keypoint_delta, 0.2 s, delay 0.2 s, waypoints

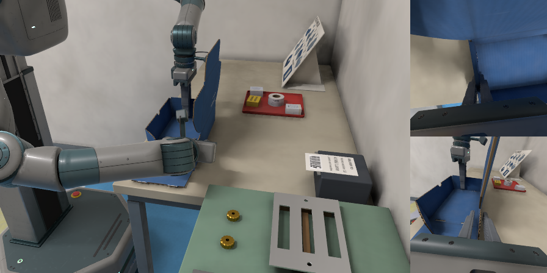R -18 492 819, 17 42 89, 98 3 -20, 25. L -68 506 1060, 0 100 0, -21 0 -98, 9. Base. Camera 1313, 0 50 87, 100 1 0

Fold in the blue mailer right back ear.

R475502443495498500504500499 L501502500500500504498500495
